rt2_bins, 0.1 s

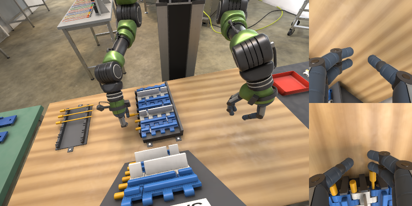R 476 -194 42, -8 -3 -100, -93 -35 9, 24, tips 0 -21 145, 12 20 146, -12 20 147. L 443 266 121, -4 -8 -100, 49 87 -9, 25, tips 0 22 145, 12 -20 146, -12 -21 147. Base. Camera 791 58 576, -61 -20 -77, -19 98 -10

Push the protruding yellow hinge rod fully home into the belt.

0 127 131 128 128 128 128 207 128 128 128 128 128 128 128 128 128 128 128 128 128 128 128 204 128 128 128 128 128 128 128 128 128 128 128 128
